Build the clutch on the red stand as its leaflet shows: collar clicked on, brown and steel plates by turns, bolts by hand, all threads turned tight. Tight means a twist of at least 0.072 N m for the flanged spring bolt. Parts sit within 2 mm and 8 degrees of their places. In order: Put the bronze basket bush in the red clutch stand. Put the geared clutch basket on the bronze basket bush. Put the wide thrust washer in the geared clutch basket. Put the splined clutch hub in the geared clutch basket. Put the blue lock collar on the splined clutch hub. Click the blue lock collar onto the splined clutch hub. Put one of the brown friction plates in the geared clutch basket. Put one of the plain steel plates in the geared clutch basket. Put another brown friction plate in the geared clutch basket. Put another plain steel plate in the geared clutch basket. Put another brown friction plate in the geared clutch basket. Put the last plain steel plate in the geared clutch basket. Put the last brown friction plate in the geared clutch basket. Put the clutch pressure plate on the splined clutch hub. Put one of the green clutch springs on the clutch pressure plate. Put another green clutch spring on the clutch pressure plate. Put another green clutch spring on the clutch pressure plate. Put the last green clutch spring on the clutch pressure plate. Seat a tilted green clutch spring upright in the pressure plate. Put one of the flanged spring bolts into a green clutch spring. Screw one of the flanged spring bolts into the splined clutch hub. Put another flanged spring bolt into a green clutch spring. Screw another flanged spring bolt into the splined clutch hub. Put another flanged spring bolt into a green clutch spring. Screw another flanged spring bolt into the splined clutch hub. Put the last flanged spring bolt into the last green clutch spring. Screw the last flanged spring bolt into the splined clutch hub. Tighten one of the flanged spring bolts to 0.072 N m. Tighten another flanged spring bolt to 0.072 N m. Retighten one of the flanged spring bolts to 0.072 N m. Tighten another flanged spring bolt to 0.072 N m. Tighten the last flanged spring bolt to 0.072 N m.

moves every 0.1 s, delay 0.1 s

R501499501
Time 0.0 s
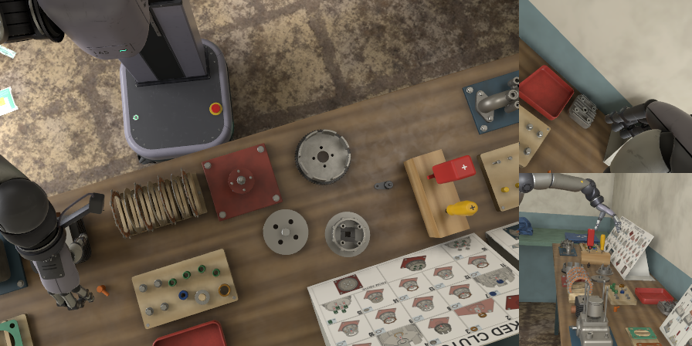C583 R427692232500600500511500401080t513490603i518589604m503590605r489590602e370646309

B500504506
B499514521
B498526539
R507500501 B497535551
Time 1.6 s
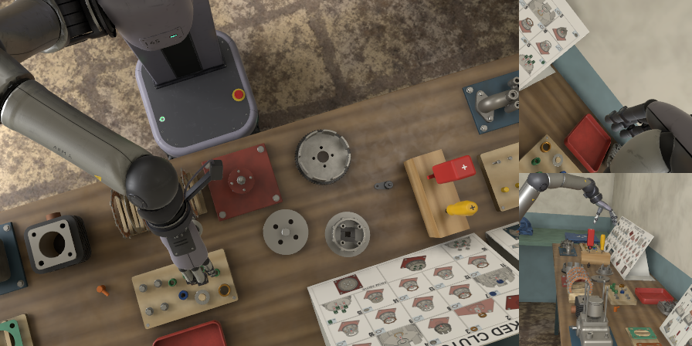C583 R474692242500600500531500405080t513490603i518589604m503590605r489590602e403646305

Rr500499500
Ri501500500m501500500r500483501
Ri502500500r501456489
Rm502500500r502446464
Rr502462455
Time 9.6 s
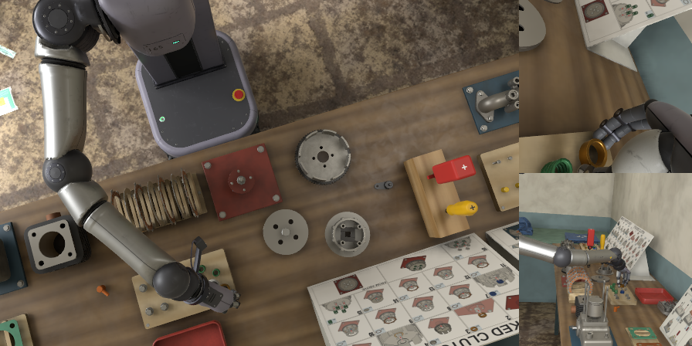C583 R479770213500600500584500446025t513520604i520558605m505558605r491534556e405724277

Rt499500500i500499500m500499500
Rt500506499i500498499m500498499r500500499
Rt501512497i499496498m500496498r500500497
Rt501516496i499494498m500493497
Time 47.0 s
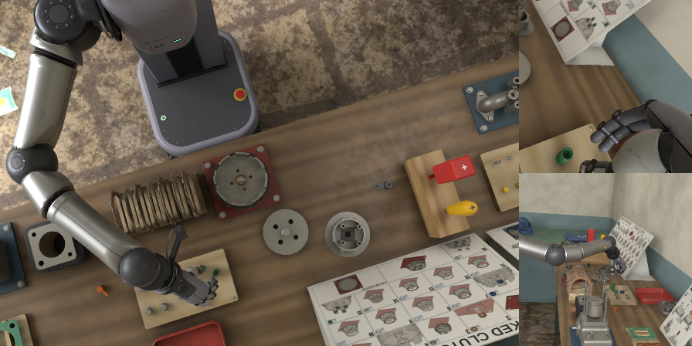C583 R469755220510599512571501429024t513520605i521557605m506558606r492534556e391719279

R494511476492497507500
R497503491496499503500
hold
hold
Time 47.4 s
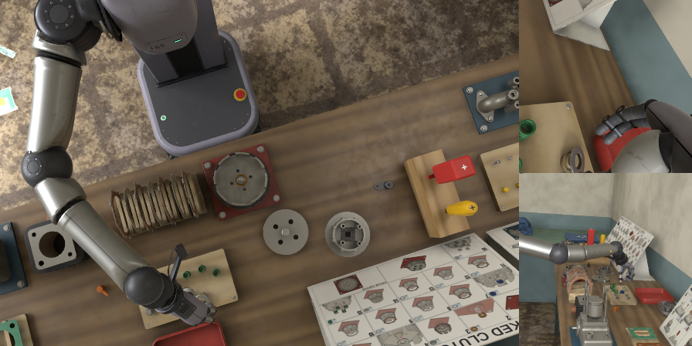C583 R466760209500600501574500433041t512512605i520566605m506566605r492534556e397718278

hold
hold
R501499503e499505501 B501500500
R500499505e497505501 B504500500
R499500507 B507500500
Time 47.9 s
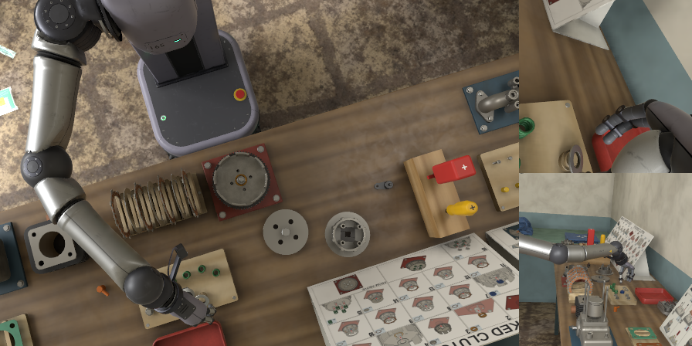C583 R466760209500600500574500432042t512512605i520566605m506566605r492534556e397719278

R498500509 B509500500
R497500512 B511500500
R496499515 B513501500
R496499516 B514501500
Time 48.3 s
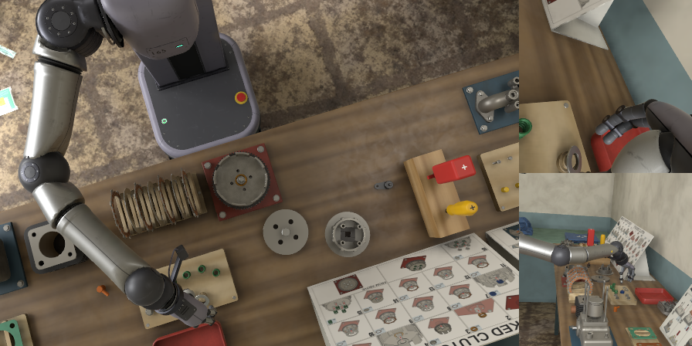C583 R466760208500600500574500432042t512512605i520566605m505566605r492534556e395720275

R496500517 B515500500
R495499518 B515500500
R494499518 B515501500
R495499518 B514501500
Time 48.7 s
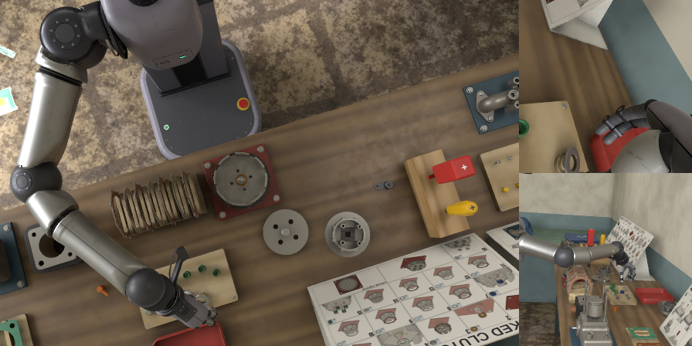C583 R466760207500600500574500432042t512512605i520566605m505566605r492534556e392720270

R496499518 B514500500
R496499516 B512500500
R496499513 B510500500
R498499512 B508500500
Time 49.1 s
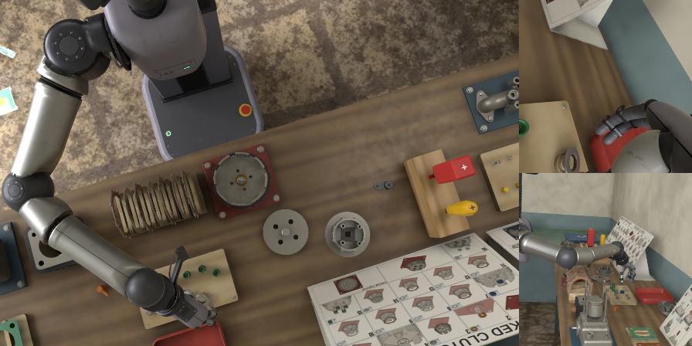C583 R466760207500600500574500432042t512512605i520566605m505566605r492534556e388719267

R499498509e496503502 B506500500
R499499506 B504500500
hold
hold
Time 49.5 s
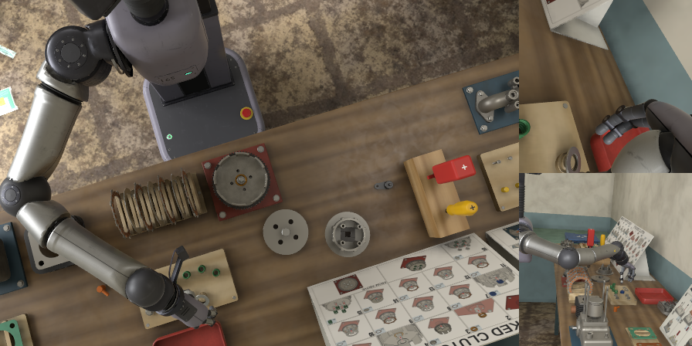C583 R466760208500600500574500432042t512512605i520566605m505566605r492534556e387720265

hold
hold
hold
Ri499501500
Rt500496500i498506501m499493497
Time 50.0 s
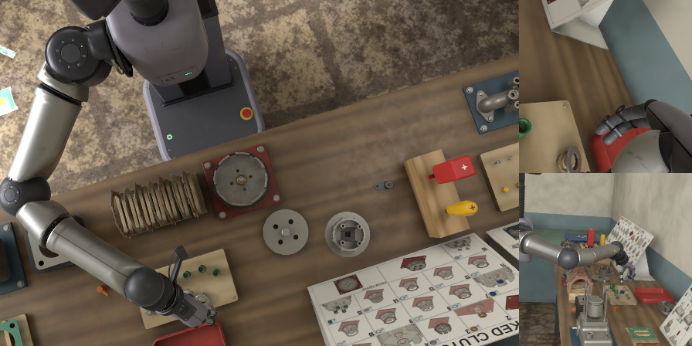C583 R466760208500600500574500432042t512512605i520566605m505566605r492534556e387720265

Rt500488501i496514501m499478485
Rt500482499i495519499m499472468
Rt500481498i494517497m500478463
Rm501490472
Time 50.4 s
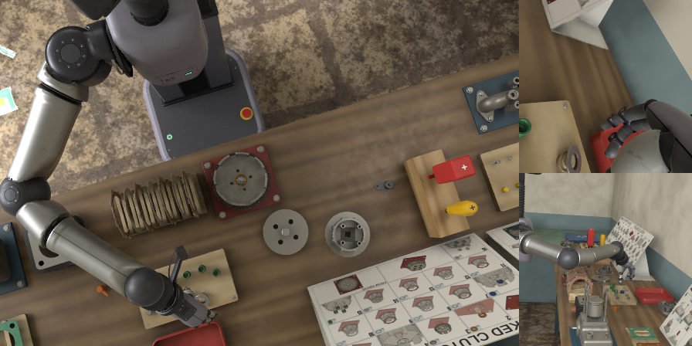C583 R466760208500600500574500432050t512499605i516582606m504541584r492534556e387720265

Ri498504499m501497489
Rm501500495
hold
Rm500501498
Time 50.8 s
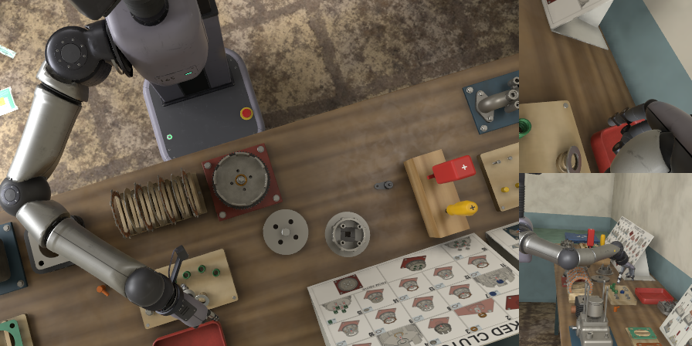C583 R466760208500600500574500432061t512489603i513589604m505536564r492534556e387720265

R500500501501498500500t501506501i500494501
R500501499504492498500t501510499i500489497
R500502497507486496500t500512495i500489494
R500503496508482495500t500513488i500487486
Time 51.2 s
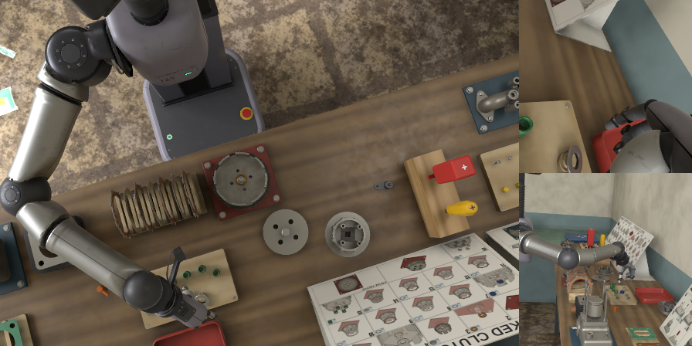C583 R466761208501600503577501436049t513497604i513580604m505537563r492534556e387720265

R500503496509480495500t500512488i500489489
R500504496509480496500t500508494i500495497
R500503496509480497500i500498500m500500498r500500498
R500504496510481497500t500502498i500498499m500500499r500500499
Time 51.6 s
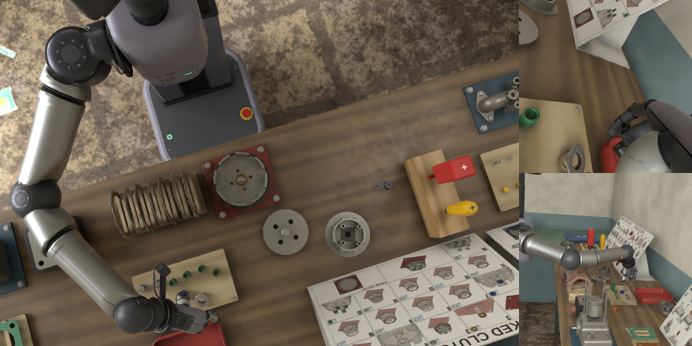C583 R466762206504599515590503456030t513510593i513569594m505537563r492534556e391721263

R501503496510481498500t500500499i500500498
R501503495510480498500t500501499i500499499m500500498r500500498
R501502497508482498500t500501499i500499499m500500501r500500501
R501501499505489499500
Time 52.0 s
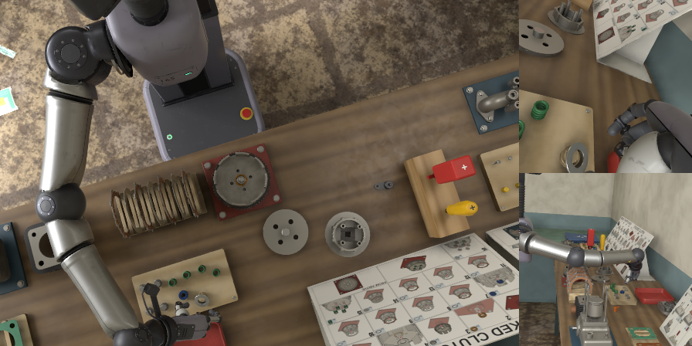C583 R466764205502596527598504478028t513511592i513567592m505537561r492534554e404721260

R500500501t500501499
hold
hold
R501500501500500500500
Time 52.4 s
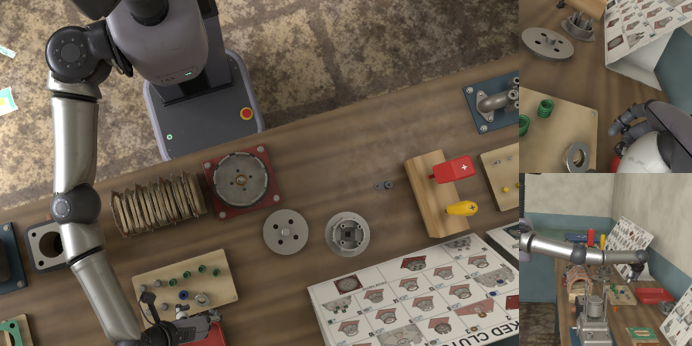C583 R466764205501595530599504485026t513512591i513566591m505537562r492534556e411720260

hold
R501499501
hold
R500499501
R501506503501500500500
R501514506502500500500
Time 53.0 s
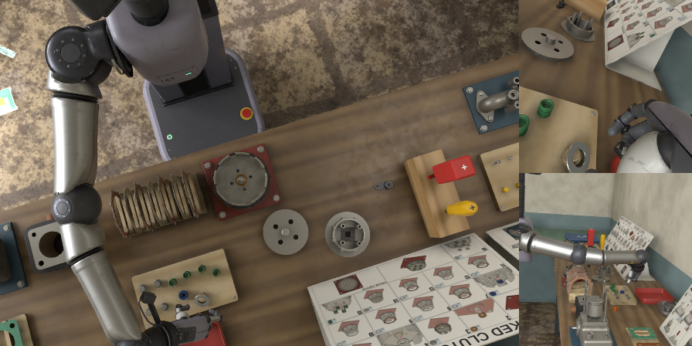C583 R466764205501595531599504485026t513512591i513566591m505537562r492534556e412720260

R501519507503500500500
R501519507
R501515507
R501511506
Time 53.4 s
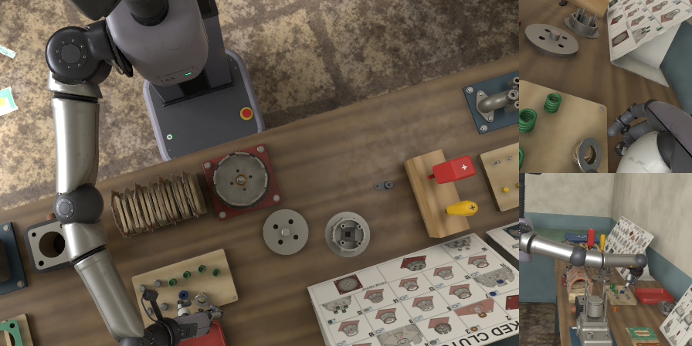C583 R466770206501594533599504485026t513512591i513566591m505537562r492534556e412723260

R500506504
hold
hold
Rt500502500i500498500
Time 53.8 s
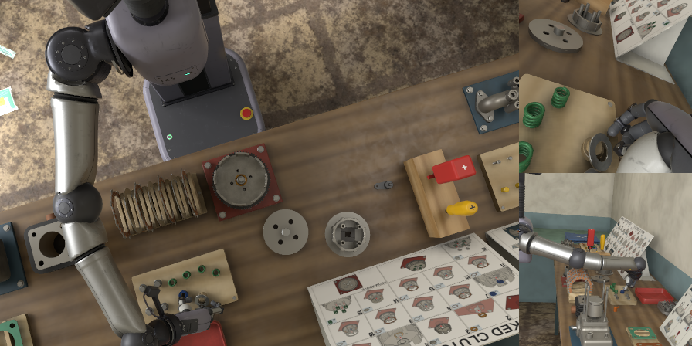C583 R466773208501594533599504485026t513512591i513566591m505537562r492534556e410725260

Rt501505500i501495500
hold
Ri501495500
R501499501i500495500
Ri500495500
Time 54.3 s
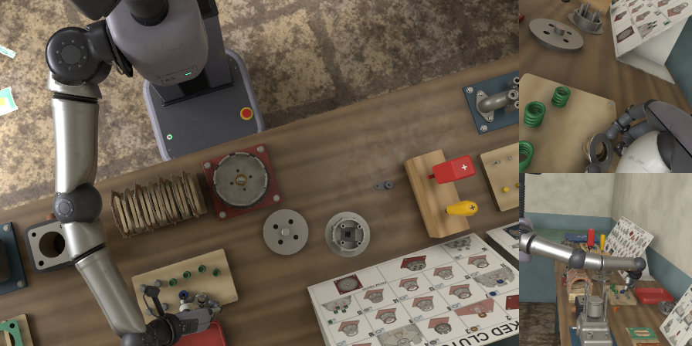C583 R466773208501594533599504485019t514517591i514561591m505537562r492534556e410725260

Rt500502500i500495500
Rt500504500i500500501
Rt500502500i500499500
Rt500502499i500497499m500500499r500500499
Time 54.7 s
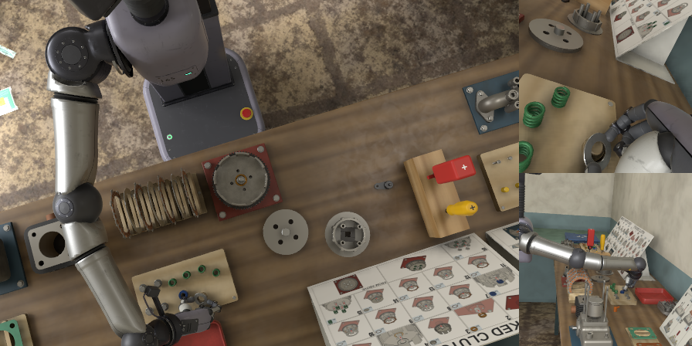C583 R466773208501594533599504485015t514519591i514557592m505537562r492534556e410725260

Rt500503499i501494498m500500497r500500497
Rt500501500i500498500m500499500r499500500
Rt501504500i501496500m500500501r500500501
Rt500504500i500496501
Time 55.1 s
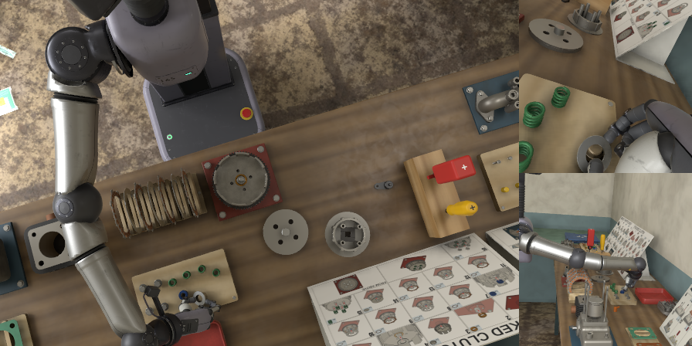C583 R466773208501594533599504485011t514521590i515553591m505536561r491534554e410725260

Rt500504500
Rt500504500i500496500
Rt500503500i500499500
Rt500503500i500501500
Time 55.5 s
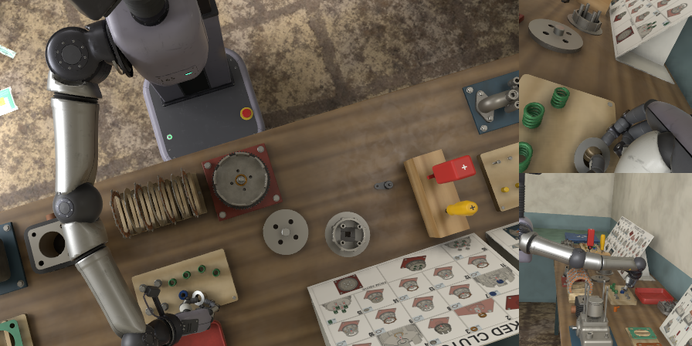C583 R466773208501594533599504485005t514526590i515550592m505537562r492534556e411725260

Rt500503500i500501500
Rt500503500
Rt500504500
Rt500499500i500499500
Rt501502499i501497499m500500499r500500499
Rt501503498i501495498m500500497r500500497
hold
Rm500500497
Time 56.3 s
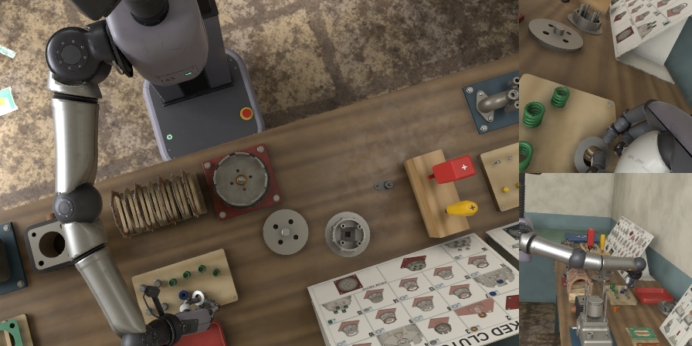C583 R466773208501594533599504485003t515528591i515551592m505537561r492534555e410725260

Rt500503499i500497499m500500497r500500498
Rt500502499r500500498
Rm500500498
Rr500501499
hold
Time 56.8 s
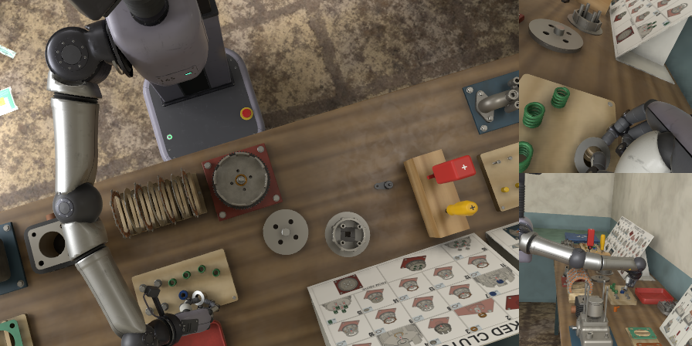C583 R466773208501594533599504485003t514528591i515550592m505537557r492534551e411725260

Rt500501499i500499499
Rt500501500i500499500r500499500
Rt500499500i500501500
Rt500497500i500503500
hold
Rt500498500
hold
Rm500500502r500500502
Rm500500504r500500503
Rm500500505r500500504
